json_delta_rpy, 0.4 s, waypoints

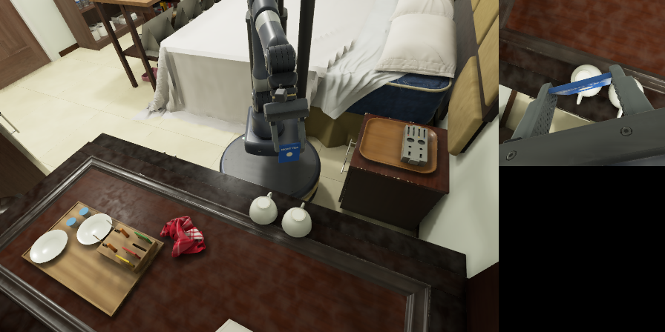R 490 82 481, 56 12 -82, 22 -98 1, 59. Base. Camera 1010 52 996, -65 -11 -75, -8 99 -8

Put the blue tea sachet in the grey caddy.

{"arm": {"position": {"x": -72.6, "y": 138.6, "z": 8.4}, "rotation": {"roll": 0.3, "pitch": 0.5, "yaw": 10.9}, "grip": 0.51}, "base": {"forward": -0.1, "left": -0.1, "turn_left": 0.0}}
